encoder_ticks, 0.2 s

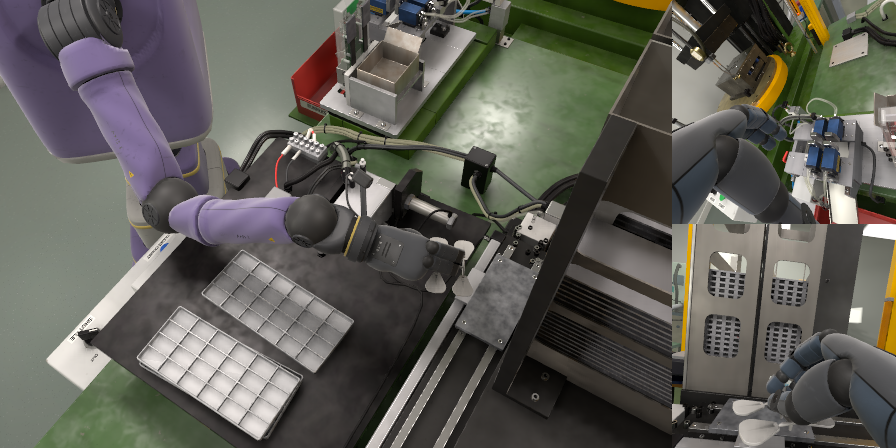R joints 18 47 31 79 36 -40 32, 516 -725 141, 75 -2 -66, 39 -78 48, 0, tips 17 34 106, 26 46 107, 7 46 107. L joints 82 1 -51 92 36 -116 60, 509 -7 241, 0 0 -100, -100 0 0, 83, tips 17 11 104, 26 -92 107, 7 -92 107. Torso joints 430. Camera 325 -1131 875, 5 56 -82, 98 -20 -7
2252,2577,2403,2943,2456,1596,2416,0,17,34,106,26,46,107,7,46,107,2983,2060,1463,3091,2460,733,2731,83,17,11,104,26,-92,107,7,-92,107,430

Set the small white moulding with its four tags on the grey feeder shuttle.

2394,2561,2322,2784,2354,1665,2430,0,15,40,104,26,43,105,7,44,106,2983,2059,1463,3092,2460,733,2731,83,17,11,104,26,-92,107,7,-92,107,430
